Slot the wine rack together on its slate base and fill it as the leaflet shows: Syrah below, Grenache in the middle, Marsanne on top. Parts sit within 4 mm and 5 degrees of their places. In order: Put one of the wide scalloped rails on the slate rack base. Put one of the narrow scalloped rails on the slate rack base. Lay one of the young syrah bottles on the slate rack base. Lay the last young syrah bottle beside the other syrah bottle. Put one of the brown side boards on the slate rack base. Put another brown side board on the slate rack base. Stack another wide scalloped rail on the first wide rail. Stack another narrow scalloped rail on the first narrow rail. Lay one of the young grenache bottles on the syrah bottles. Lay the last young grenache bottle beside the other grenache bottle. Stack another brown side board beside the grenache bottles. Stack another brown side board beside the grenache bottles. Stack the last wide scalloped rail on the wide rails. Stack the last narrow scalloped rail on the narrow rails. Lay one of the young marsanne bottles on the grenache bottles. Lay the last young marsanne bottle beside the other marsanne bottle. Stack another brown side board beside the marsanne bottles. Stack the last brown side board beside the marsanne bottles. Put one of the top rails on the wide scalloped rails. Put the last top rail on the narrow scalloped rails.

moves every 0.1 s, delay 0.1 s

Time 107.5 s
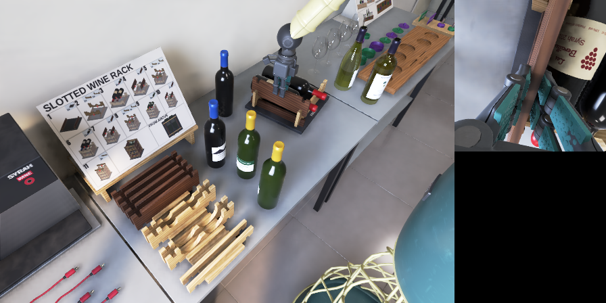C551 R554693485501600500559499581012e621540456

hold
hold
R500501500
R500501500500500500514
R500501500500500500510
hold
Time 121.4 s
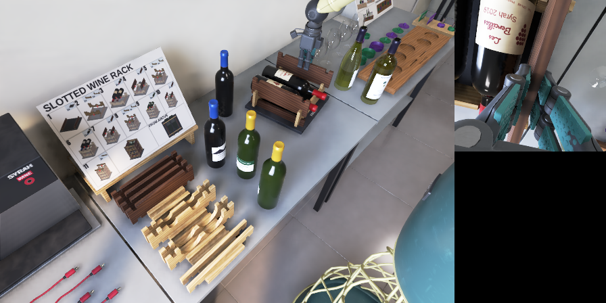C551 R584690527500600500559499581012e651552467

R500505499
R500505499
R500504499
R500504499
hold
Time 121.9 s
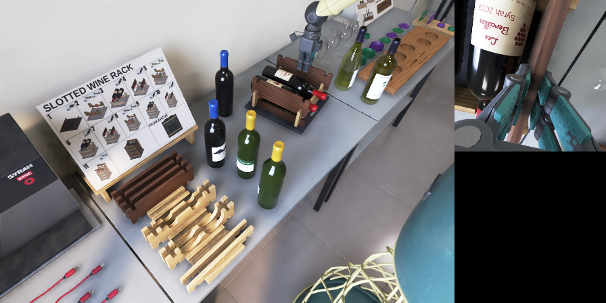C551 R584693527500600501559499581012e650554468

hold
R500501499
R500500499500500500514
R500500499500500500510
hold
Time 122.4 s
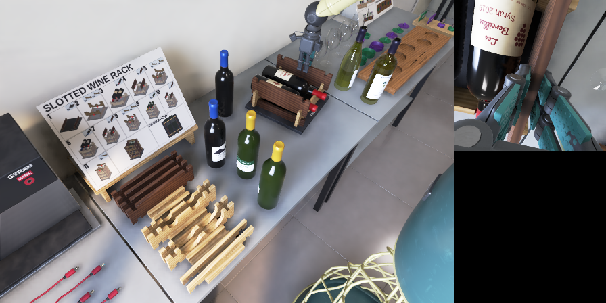C551 R584693527501600501559499581024e650554467

hold
R499497499
R499486499e506493498
R499474499500500500494e510486496
R497464494e509478493
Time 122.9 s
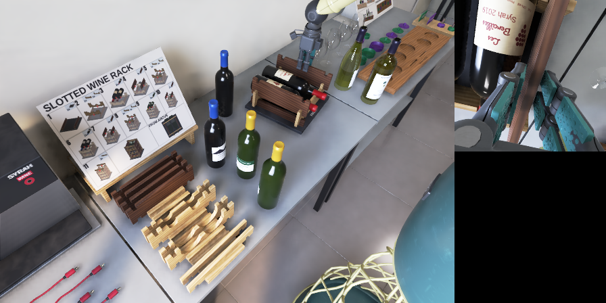C551 R584688526500600501559499581015e653550467

R492458488e507473490
R484460478e501471488
R478464470e495470486
R474469465e490471486
R473473462e488473486
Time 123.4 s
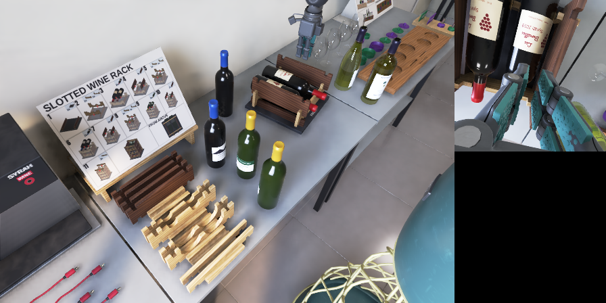C551 R575667514500600501559499581016e652534460

R473476460500498499500e487475486
R473478459499497500500
R473480459499495500500
R473481458499492500500
R473483457499491500500e488484488
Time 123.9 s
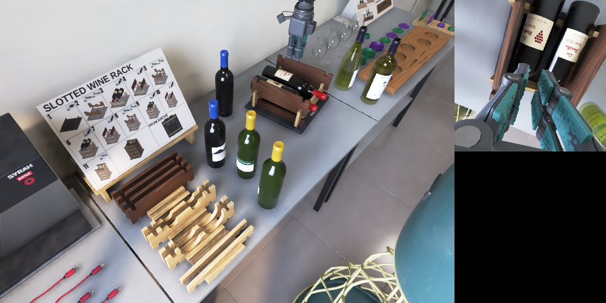C551 R562657494500600501554499584016e646523453

R474484457500490500500e488486488
R474486457500489500500e486487488
R473487457499489500500e484489489
R472487456499490500500e483490489
R473488455499490500500e482490488
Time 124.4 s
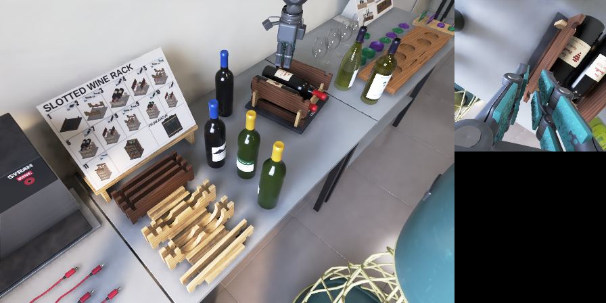C551 R546648467500600501534499594016e636514444

R474489455499489500500e481491488
R474490455500489500500e481492488
R474491454500489500500
R474492454499489500500
R474494453499490500500
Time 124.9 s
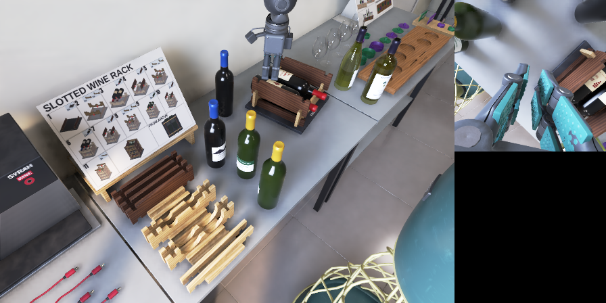C551 R531642442501600501513499599016e624508436

R475496453499490500500e477497488
R475497454499489500500e477500489
R475498455499489501500e475500488
R474500455500490501500e473500486
R474502454500490500500e471502485
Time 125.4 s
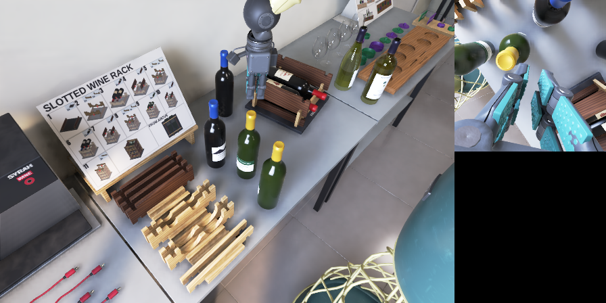C551 R517641416500600501493499600016e609507428

R475504453499489500500e470504485
R475506454499489501500e470505484
R476509455500489501500e469507483
R477511454500489500500e468509483
R477513454499490500500e467511483
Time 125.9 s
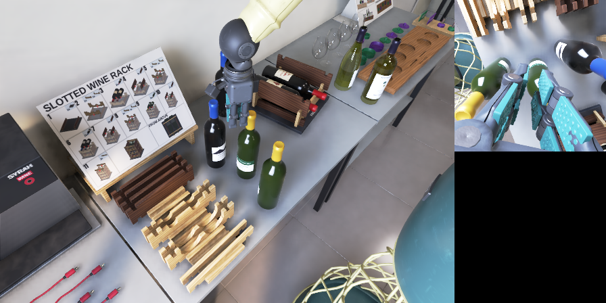C551 R504645390500600501472499596016e591510418

R477516455499490501500e467513482
R478519457499489501500e466516481
R479522458500489500500e466518480
R479526460500490500500e466521481
R480530462499490501500e467523481
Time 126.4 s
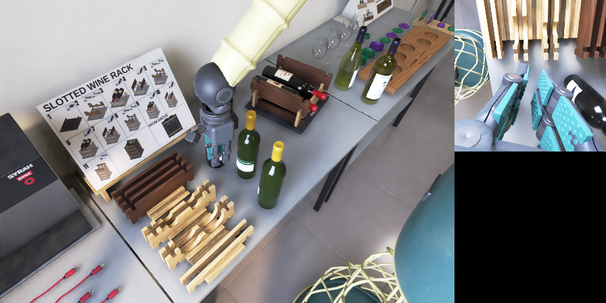C551 R492657366501600501454500589016e572520407

R483533465499489501500e468525482
R486536468500489501500e469528483
R487540472500490501500
R488544476500490501500
R490548481500491501500
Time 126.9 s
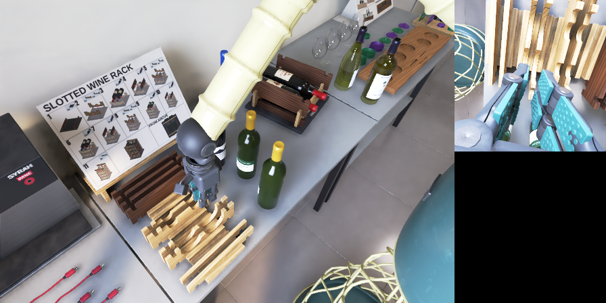C551 R484678349500600500437500577016e554536396

R492550486500493501500e476537488
R495548490500495500500e482542500
R497544494e487544508
R499538498500499501500e492539511
R500529500e496531512
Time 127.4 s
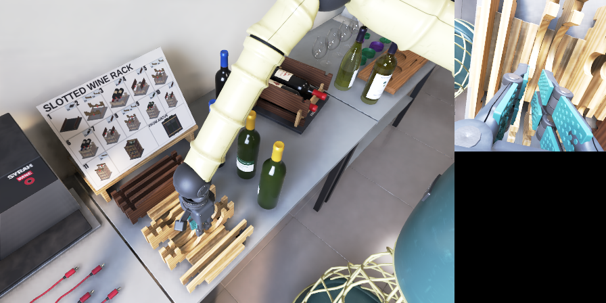C551 R481703344501600500430500572016e545559396

R501515501e499517508
R501505501e500504502
hold
hold
hold
